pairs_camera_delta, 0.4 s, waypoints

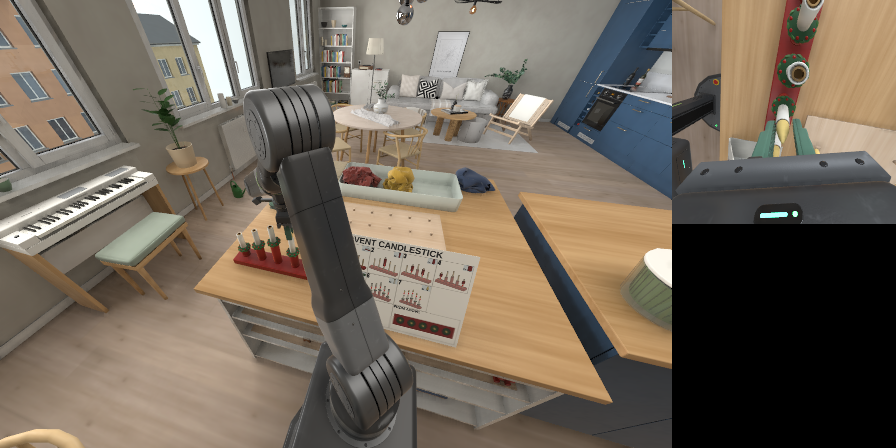R -168 35 810, 0 77 64, -4 -64 76, 24. Base. Head 15 40. Camera 755, 0 -76 -64

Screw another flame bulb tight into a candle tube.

position x=+0 y=+0 z=-1 rotation rx=+0.0 ry=-37.6 rz=-31.8 | base forward=+0 left=+0 turn_left=+0.0 | head pan=-0.2 tilt=+0.0
